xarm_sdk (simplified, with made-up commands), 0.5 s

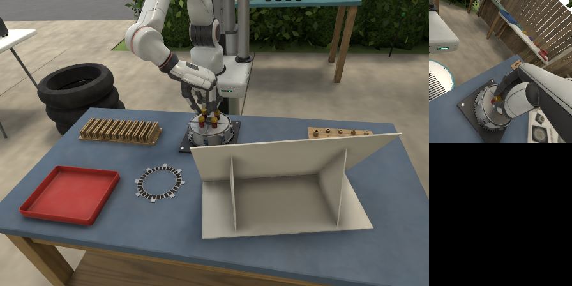R 507 84 105, 1 4 -100, -33 94 4, 11, tips 21 50 176, 33 83 177, 9 82 176, -14 57 89, -30 56 80. Base. Camera 1304 316 636, -75 -19 -64, -19 98 -7
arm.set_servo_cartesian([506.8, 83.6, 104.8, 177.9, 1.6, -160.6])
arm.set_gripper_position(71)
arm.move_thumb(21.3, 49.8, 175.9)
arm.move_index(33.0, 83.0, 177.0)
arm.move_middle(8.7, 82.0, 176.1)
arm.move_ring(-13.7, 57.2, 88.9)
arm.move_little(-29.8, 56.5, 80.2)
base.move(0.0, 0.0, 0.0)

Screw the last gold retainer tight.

arm.set_servo_cartesian([503.3, 84.0, 103.1, 178.6, 2.4, -215.9])
arm.set_gripper_position(0)
arm.move_thumb(22.2, 61.6, 172.4)
arm.move_index(32.1, 78.6, 175.6)
arm.move_middle(8.6, 79.0, 174.7)
arm.move_ring(-14.6, 58.2, 82.1)
arm.move_little(-29.6, 58.1, 74.6)
base.move(0.0, 0.1, 0.0)
